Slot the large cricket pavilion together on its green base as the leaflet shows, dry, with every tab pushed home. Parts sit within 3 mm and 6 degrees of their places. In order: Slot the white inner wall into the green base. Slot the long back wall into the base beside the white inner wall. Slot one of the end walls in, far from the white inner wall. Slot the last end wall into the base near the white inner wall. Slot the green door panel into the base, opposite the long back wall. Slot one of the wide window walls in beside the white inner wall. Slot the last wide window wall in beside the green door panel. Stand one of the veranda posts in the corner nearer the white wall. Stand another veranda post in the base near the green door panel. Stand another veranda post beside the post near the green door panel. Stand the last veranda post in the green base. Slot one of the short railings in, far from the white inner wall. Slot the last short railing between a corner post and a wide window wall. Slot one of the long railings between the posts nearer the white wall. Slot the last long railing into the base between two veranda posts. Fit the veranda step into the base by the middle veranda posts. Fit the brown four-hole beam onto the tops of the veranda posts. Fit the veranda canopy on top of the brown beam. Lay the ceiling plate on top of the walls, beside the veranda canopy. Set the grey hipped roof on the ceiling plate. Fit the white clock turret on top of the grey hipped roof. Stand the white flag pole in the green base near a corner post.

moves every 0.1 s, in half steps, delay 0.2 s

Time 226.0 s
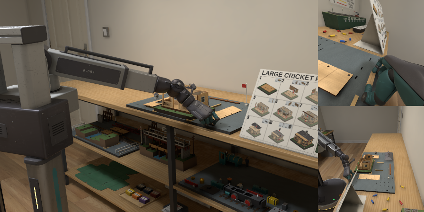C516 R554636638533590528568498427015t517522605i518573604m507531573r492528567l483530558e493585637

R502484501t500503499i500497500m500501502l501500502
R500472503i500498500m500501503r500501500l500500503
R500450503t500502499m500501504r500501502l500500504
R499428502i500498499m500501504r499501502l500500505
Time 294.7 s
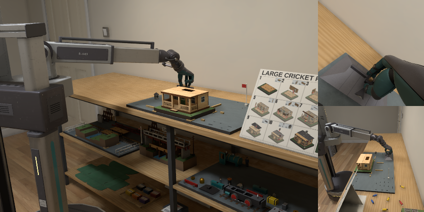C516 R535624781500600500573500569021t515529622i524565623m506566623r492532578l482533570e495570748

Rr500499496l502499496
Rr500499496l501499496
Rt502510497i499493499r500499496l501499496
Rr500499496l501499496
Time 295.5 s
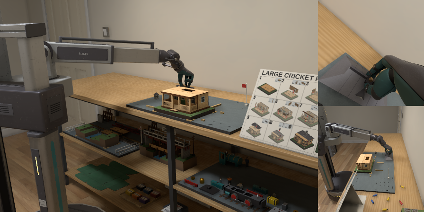C516 R535624781500600500573500569018t515531621i524563623m507564622r492529570l484530560e495570748

R501444498r500500496
R500422490
R498418464m500498500r500500497
R499430436
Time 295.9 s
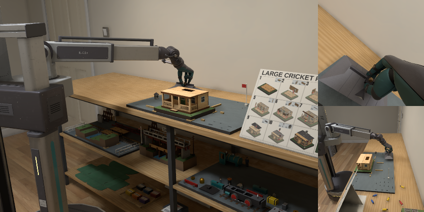C516 R535617780501600500573500569018t515530622i523563623m506564622r492529565l483531557e494564748

R500450414499502502500
R499468401
R500476397
R500478397499502502500t501508498m500498499
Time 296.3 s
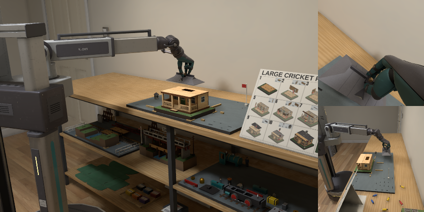C516 R535602767500600500573500568018t515530622i523563623m506564622r492529564l483531556e493551736

R500478397
R499478398499502502500
R499476398i500496499
R499476398499502502500
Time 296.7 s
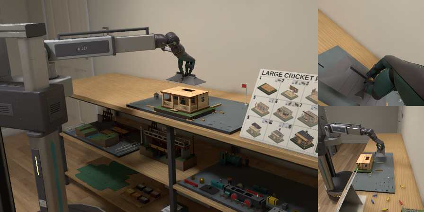C516 R535597744500600500574500567018t515530622i523562623m506564622r492529564l483531556e492546716

R499478398
R500478397497502500500
R501480402497502500500
R501486410
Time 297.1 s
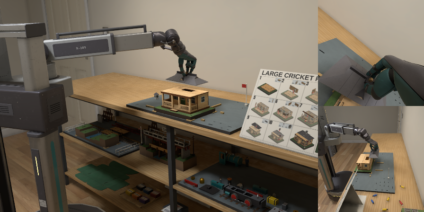C516 R534592721499600500575501566018t515530622i524562623m506564622r492529564l483531556e491542697

R500510434499502502500
R499532460
R500534483
R500524497
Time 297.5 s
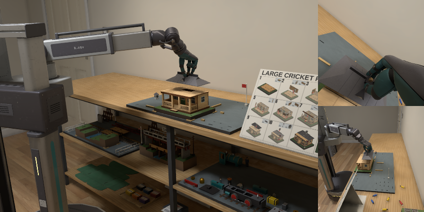C516 R534590701499600499576501565018t515530622i524562623m506564622r492529564l483531556e491541681

R499512502
hold
hold
R500498503
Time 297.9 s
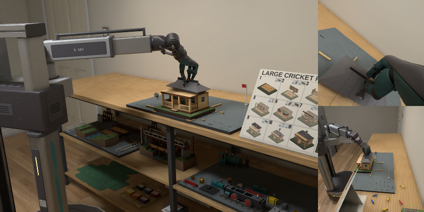C516 R534596698499600499576502565018t515530622i524562623m506564622r492529564l483531556e491545678

hold
R499498504
hold
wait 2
R500500503500502497500
